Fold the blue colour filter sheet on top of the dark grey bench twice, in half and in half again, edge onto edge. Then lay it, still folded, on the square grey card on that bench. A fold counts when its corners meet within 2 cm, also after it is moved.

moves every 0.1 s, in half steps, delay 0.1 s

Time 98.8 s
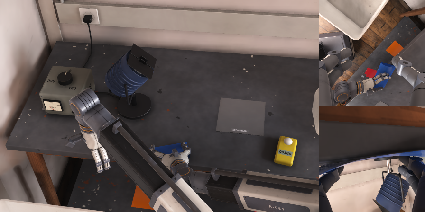C547 R487862535475540588403491477100t500439645i512556647m488556647e523829470 L433807482500600500456500590070t500545645i512457647m488457647e451753466

Rt500493499i500508499m500504500
R507502502t500492499i500508499m500503500
R507502502500500500500
Rt500494500
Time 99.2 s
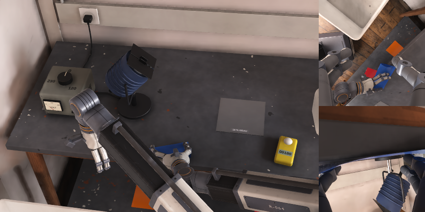C547 R487862536475540588403492477111t500434644i512564646m488560647e524829470 L433807482500600500456500590070t500545645i512457647m488457647e451753466

Rt500496500i500501500
Rt500498500
Rt500502501m500499500
R502500501t500509502i500495501m500496501
R502494501t500515502i500490502m500491501
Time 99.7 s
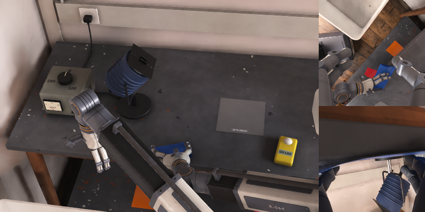C547 R488862536476540588403493477112t500434645i512565646m488560647e524829470 L433807482500600500456500590070t500545645i512457647m488457647e451753466

R502486501498502500500t500523502i500484503m500486502
R500474502t500529500i500477502m500479501
R500466500500504500500t500520499i500484501m500485500
R496464501500510500500t500485498i500507498m500511498
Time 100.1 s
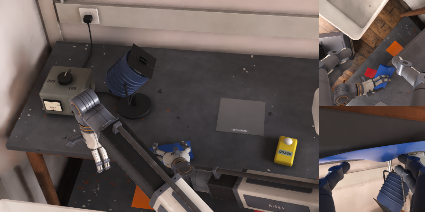C547 R488859536477541588403492478066t500461647i512546649m488542649e523826470 L433807483500600500456500590070t500545645i512457647m488457647e451753466

R493470504500514500500
R489492507502518500500
R489514507502518500500
R493526504500514500500
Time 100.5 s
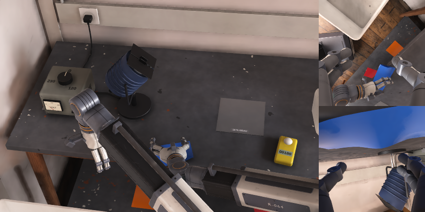C547 R486856537486540590401493488095t500443646i512555647m488556647e515825471 L433807483500600500456500590070t500545645i512457647m488457647e451753466

R498526500500508500500
R502522500
R502518500
R502510500
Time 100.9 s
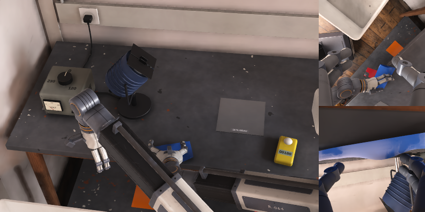C547 R485861538491540591400493493097t500442645i512556647m488557647e513829471 L433807483500600500456500590070t500545645i512457647m488457647e451753466

R501506498
hold
hold
hold
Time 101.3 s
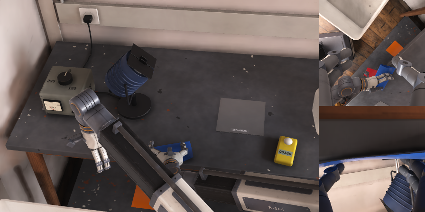C547 R486862538491540591401492493098t500442645i512557647m488557647e513830471 L433807483500600500456500590070t500545645i512457647m488457647e451753466

R502502500t500498500i500503500m500503500
R504502499t500496500i500505499
R506502499t500495500i500507499m500504500
R508502500499500496500t500495500
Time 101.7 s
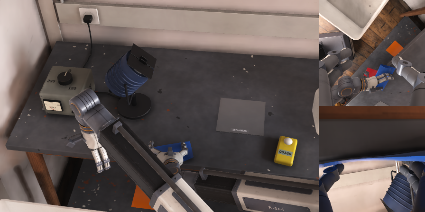C547 R486862538490540591401492493102t500440645i512558647m488559647e514830471 L433807482500600500456500590070t500545645i512457647m488457647e451753466

R508502500t500493500i500508500m500504500
R506502501i500507500
R506502501t500493499i500508499m500505500
R506502501i500507499
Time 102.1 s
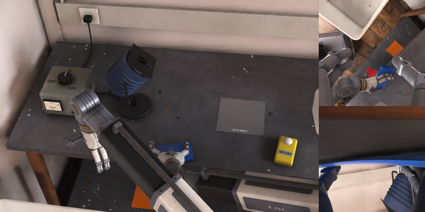C547 R487862538491540591400493493113t500434646i512565647m488563647e515830471 L433807482500600500456500590070t500545645i512457647m488457647e451753466

R506502501t500494498i500509499m500504500
R506502501t500494499i500508499m500503500
R506502501t500494499i500507499m500503500
R506502501500500498500
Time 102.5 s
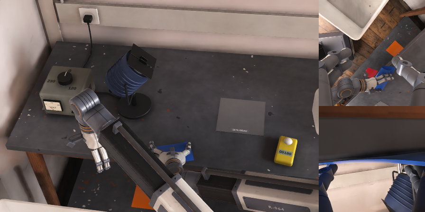C547 R488862538491540591400493493125t500428645i512572646m488568647e515830471 L433807483500600500456500590070t500545645i512457647m488457647e451753466

Rt500498500
Rt500501500i500501499
hold
Rt500502501i500500501m500499500
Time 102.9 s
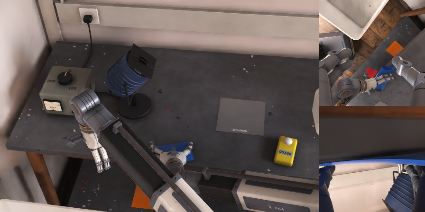C547 R489862538491540591400494493126t500426644i512575646m488570647e516830471 L433807483500600500456500590070t500545645i512457647m488457647e451753466

Rt500507503i500495502m500496501
Rt500510503i500491503m500493502
Rt500510503
R502502500
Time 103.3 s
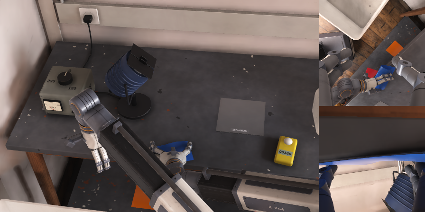C547 R489862538491540591400494493119t500432647i512572646m488565648e516830471 L433807482500600500456500590070t500545645i512457647m488457647e451753466

Rt500503501
Rt500500499i500496501m500501499
Rt500498499i500497501
Rm500502499
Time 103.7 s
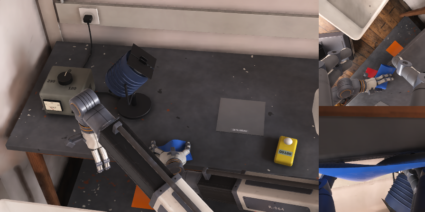C547 R488862538491540591400493493114t500435647i512571647m488563648e516829471 L433807482500600500456500590070t500545645i512457647m488457647e451753466

R502500501501498496500i500498500
R502496501500496492500
R501494504501494485500t500496499m500504499
R499490504502492481500t500495499i500499500m500505499
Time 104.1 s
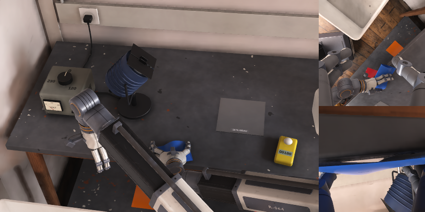C547 R488862538491541591400496491117t500434647i512571646m488565647e516829471 L433807483500600500456500590070t500545645i512457647m488457647e451753466

R499488504503492477500
R497486505502490475500
R497488505503490477500
R499490504501490479500m500501500
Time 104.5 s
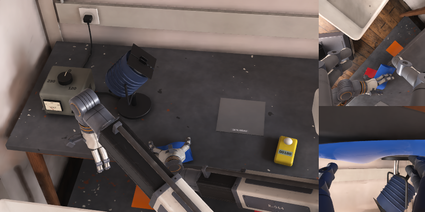C547 R488859539491541591402511485124t500429646i512571646m488569647e515827472 L433807483500600500456500590070t500545645i512457647m488457647e451753466

R501492504501494485500i500498501
hold
R502500500501500496500
R502500500
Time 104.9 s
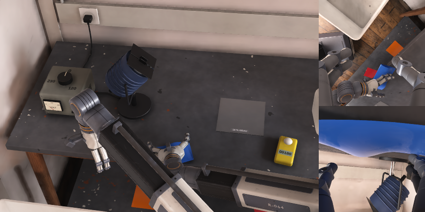C547 R487858540490541591403518482125t500429646i512571646m488570646e515826473 L433807482500600500456500590070t500545645i512457647m488457647e451753466

Rt500502500i500496501m500498500
R502496501t500504501m500497501
R504490499t500511503i500490503m500491503
R505476495t500521504i500483504m500484504
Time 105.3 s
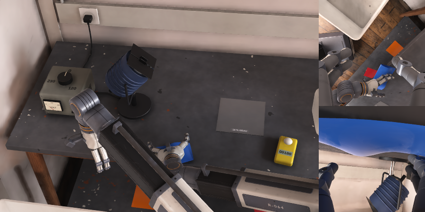C547 R487858540491541591403519482119t500432646i512568647m488568647e515826473 L433807483500600500456500590070t500545645i512457647m488457647e451753466

R503462487t500530502i500476503m500476503
R503456477500498500500t500491497i500506498m500506498
R504458466500496502500t500487496i500507497m500507497
R506466455500496502500t500487496i500507496m500508496
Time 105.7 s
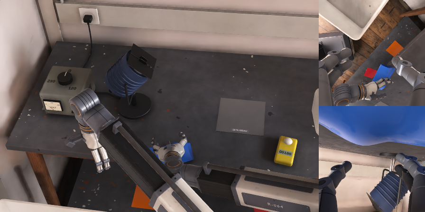C547 R488851536490541591404519481094t500445649i512556649m488556650e516819469 L433807483500600500456500590070t500545645i512457647m488457647e451753466

R508476449500496502500t500501498i500501498m500502498
R506486447500496500500t500504499i500498499m500498499
R503492444501494498500t500510500i500496500m500496500
R501498444502492493500t500518500i500489501m500489501
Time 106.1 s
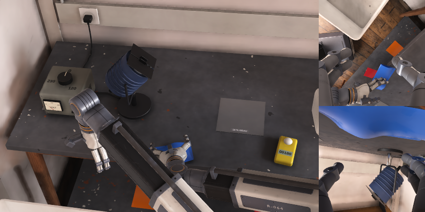C547 R488847526487541590404518478099t500442646i512558647m488559647e520816460 L433807483500600500456500590070t500545645i512457647m488457647e451753466

R501502444503492489500t500502500i500496500m500496500
R499506445505492486500t500497500i500496500m500496500
R499510445504492484500t500495499i500497499m500497499
R499516447507488478500i500496500
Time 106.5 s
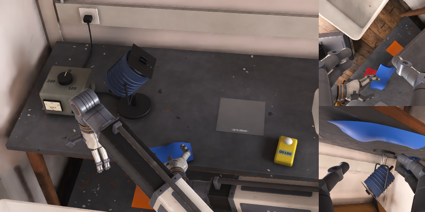C547 R488848515485539591407527473087t500448646i512552647m488552647e521818450 L433807483500600500456500590070t500545645i512457647m488457647e451753466

R498522451509484469500t500503500i500496500m500496500
R497532462510478458500t500505500i500496500m500496500
R497536472510476450500i500495500m500495500
R500540484510476448500t500503500i500496500m500495500
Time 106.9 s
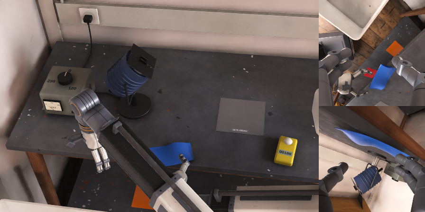C547 R487854505483537591421550465079t500451645i512547647m488547647e521824444 L433807483500600500456500590070t500545645i512457647m488457647e451753466

R501538494510478448500t500502500i500495500m500495500
R502530500508482459500t500503500i500496500m500495500
R500520500505486472500t500503500
R502510500502492485500t500504500i500498500
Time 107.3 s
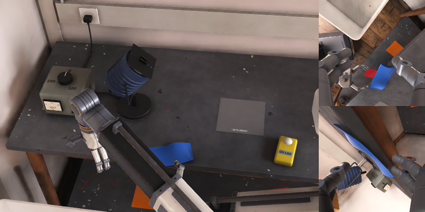C547 R487861504482537591447575460071t500454645i512542647m488542647e521830443 L433807483500600500456500590070t500545645i512457647m488457647e451753466

Rt500502500
Rt500507500i500494500m500494500
Rt500501500i500499500m500499500
Ri500501500m500501500
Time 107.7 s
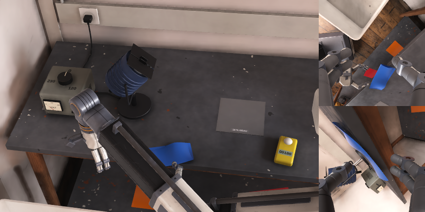C547 R487862504482537591451577459062t500459645i512538647m488538647e521830443 L433807483500600500456500590070t500545645i512457647m488457647e451753466

R501498506t500499500i500503500m500503500
R503498514t500499500
R506500523500498500500t500499500i500502500m500502500
R506504532499496502500i500502500m500502500
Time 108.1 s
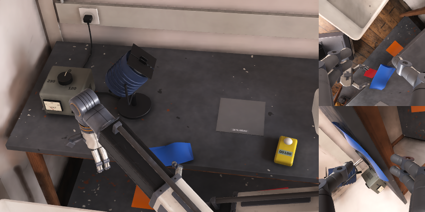C547 R487862506481537591451577459065t500458645i512540647m488540647e522830446 L433807483500600500456500590070t500545645i512457647m488457647e451753466

R505506538t500498500i500503500m500503500
R505506538499498504500i500502500m500502500
R502510534499502511500
R499514531496506517500
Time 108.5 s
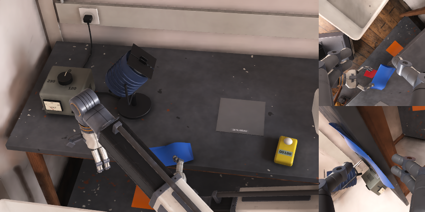C547 R488864514479537590450575457069t500456645i512543647m488543647e523832452 L433807483500600500456500590070t500545645i512457647m488457647e451753466

R496516524494510526500
R493514514492514533500t500499500m500501500
R489514507493514537500
R489512505493514537500
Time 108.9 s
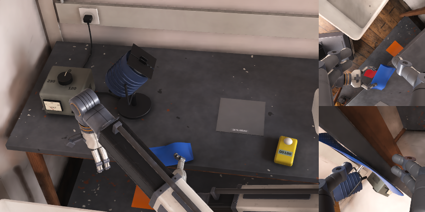C547 R486867518479537590433562459070t500456645i512543647m488543647e521835455 L433807483500600500456500590070t500545645i512457647m488457647e451753466

R492506502492514535500
R494496501490514533500
R496492501492512527500
R499494502495508520500t500501500
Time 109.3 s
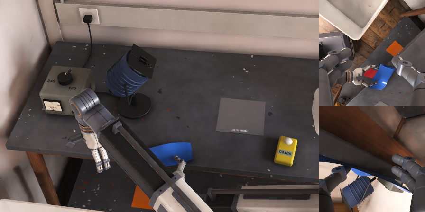C547 R484868519478538590417541463072t500454645i512543647m488543647e520835456 L433807483500600500456500590070t500545645i512457647m488457647e451753466

R500496500499504511500t500502500
R500498500499502504500
Rt500503500
hold
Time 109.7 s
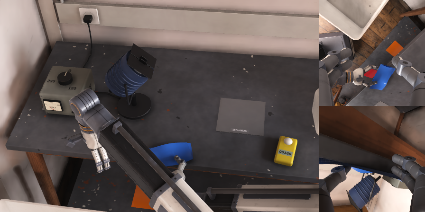C547 R484868519479537590413535465072t500454645i512543647m488543647e519835456 L433807483500600500456500590070t500545645i512457647m488457647e451753466

hold
R502498500498502507500t500504500
R500496500497504511500t500502500
R499492502495508520500t500505500i500497500m500497500
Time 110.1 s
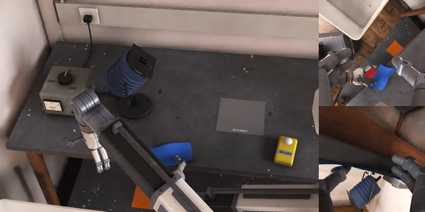C547 R484867519479537590412533466071t500454645i512543647m488543647e519835456 L433807483500600500456500590070t500545645i512457647m488457647e451753466

R499490502494510526500t500504500i500498500
R501488504493512531500t500509500i500494500m500494500
R501488504491512531500t500518498i500487499m500488499
R501488504491512531500t500527495i500480497m500481497
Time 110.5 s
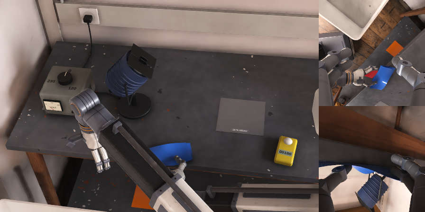C547 R484865520479537590405515472063t500458645i512539647m488539647e519833457 L433807483500600500456500590070t500545645i512457647m488457647e451753466

R503490503492512533500t500523495i500483497m500483497
R503490505493514531500t500513497i500489498m500488498
R505490505493512529500t500504500i500494500m500494500
R505490503495508522500t500496502i500501501m500501501
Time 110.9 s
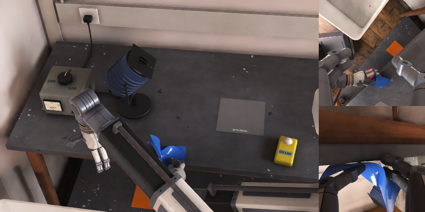C547 R484863521479537590402493480021t500482641i512521644m488521644e519831458 L433807483500600500456500590070t500545645i512457647m488457647e451753466

R505492503498506515500t500487504i500510502m500510502
Rt500482503i500516502m500516502
R502498500t500485502
Rt500490501
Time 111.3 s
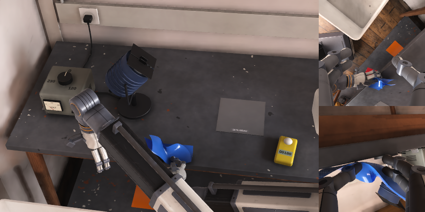C547 R484862522479537590403484484044t500469645i512531646m488531646e520831458 L433807483500600500456500590070t500545645i512457647m488457647e451753466

Rt500492501
hold
Rt500494501
Rt500494501
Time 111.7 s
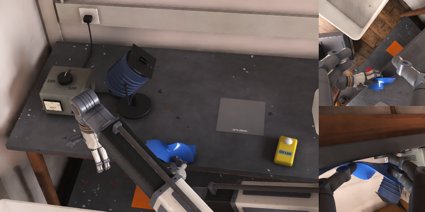C547 R484862521479537590403484484055t500464645i512536646m488536646e520831458 L433807482500600500456500590070t500545645i512457647m488457647e451753466

hold
hold
R502502500499498496500t500495500i500502500m500502500
R501504498502496491500t500493500i500503500m500504500
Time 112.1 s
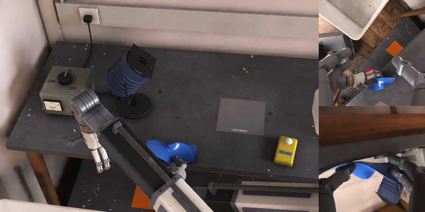C547 R484862521479537590403485483057t500462646i512536646m488536646e520830458 L433807482500600500456500590070t500545645i512457647m488457647e451753466

R499508496504492483500t500493500i500503500
R499510494504490476500t500492500i500504500m500504500
R499512494505488472500
R499512496507488471500t500494500i500503500m500503500
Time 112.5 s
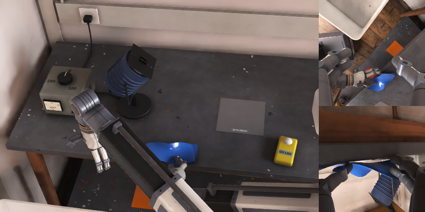C547 R484864521479537590403501477068t500455646i512540646m488540646e519832457 L433807482500600500456500590070t500545645i512457647m488457647e451753466

R501512496507488471500
R501512496505488472500t500497500i500502500
R503510495505488472500t500499500
R503510495506488474500t500502500i500497500m500498500
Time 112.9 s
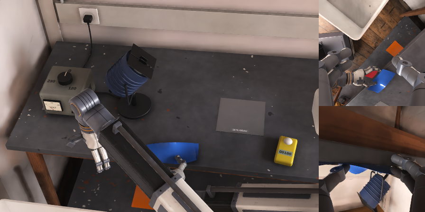C547 R484866520479537590407522469073t500451645i512542646m488542646e519834456 L433807483500600500456500590070t500545645i512457647m488457647e451753466

R503506495503490481500t500508500i500494500m500494500
R503504497503494487500t500512500i500491500m500491500
Rt500504500i500503500m500503500
Ri500506500
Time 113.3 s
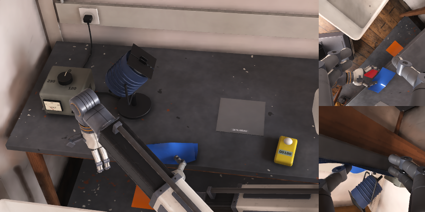C547 R484867519479537591412533466063t500456646i512536646m488537646e519835456 L433807482500600500456500590070t500545645i512457647m488457647e451753466

hold
hold
hold
Rt500502500
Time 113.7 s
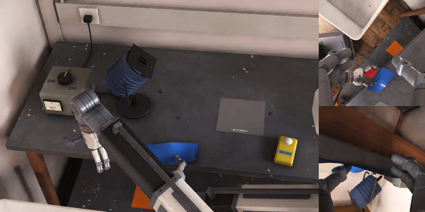C547 R484867519479537590412533466070t500455645i512542646m488543646e519835456 L433807482500600500456500590070t500545645i512457647m488457647e451753466

hold
R500502500
hold
R501502496t500503500
R501502494
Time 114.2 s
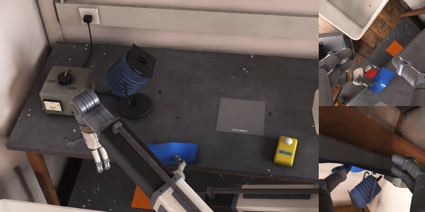C547 R484867519479537591412533466071t500455645i512542646m488543646e519835456 L433807482500600500456500590070t500545645i512457647m488457647e451753466

R500502492
R500502490t500504500
R499502488
R499502486t500505500
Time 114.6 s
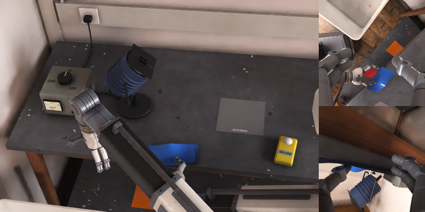C547 R484867517479537591412534466071t500454645i512542646m488543646e519835455 L433807483500600500456500590070t500545645i512457647m488457647e451753466

R499502488
R498502492
R499502496t500506500
hold
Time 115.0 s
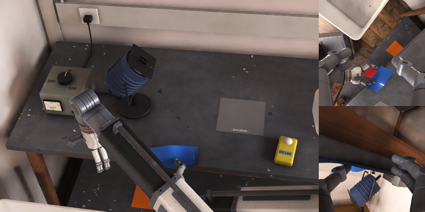C547 R483868516479537591412534466071t500455645i512542646m488543646e519835453 L433807482500600500456500590070t500545645i512457647m488457647e451753466

hold
Rt500506500
Rt500507500
R501500498500498498500
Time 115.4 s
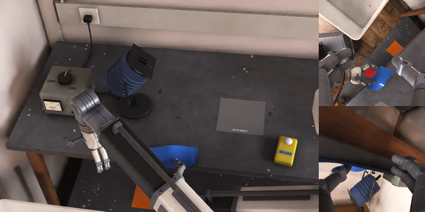C547 R483867516479537591412534466070t500455646i512542646m488543646e519835453 L433807482500600500456500590070t500545645i512457647m488457647e451753466

R503496497500496492500
R508488490503490479500
R513476476508484465500
R516462463506486468500t500497500
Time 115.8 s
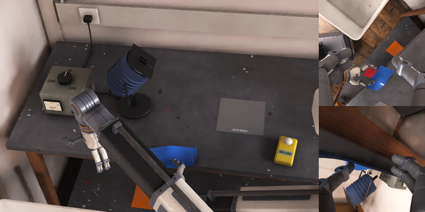C547 R485866514478537590421547461064t500461646i512542646m488543646e521833451 L433807483500600500456500590070t500545645i512457647m488457647e451753466

R514454457497492488500t500495500
R510442465484500512500t500507500i500491500m500491500
R502432483474506529500t500512500i500488500m500488500
R497426503468510537500i500488500m500488500
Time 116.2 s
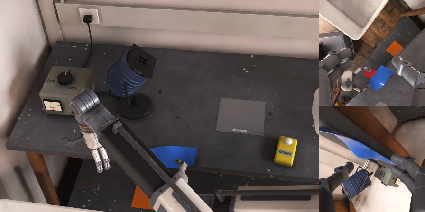C547 R486855507475545586420541456054t500465646i512536647m488536646e525820448 L433807483500600500456500590070t500545645i512457647m488457647e451753466

R494428518463514542500t500504499i500497500m500497500
R499436529462514546500t500515496i500489498m500489498
R505448536461516551500t500502500i500498500m500499500
R513460544461516551500t500510498i500491499m500491499
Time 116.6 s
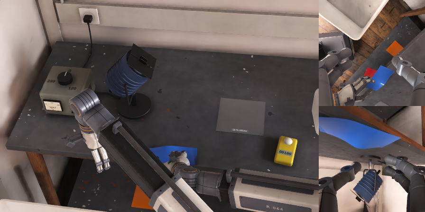C547 R486842512467557575409502459033t500477644i512527646m488527646e530804456 L433807483500600500456500590070t500545645i512457647m488457647e451753466

R516470550459516549500t500494502i500501501m500501501
R523480552458518547500
R527486553456518546500
R531492552455518544500i500502500
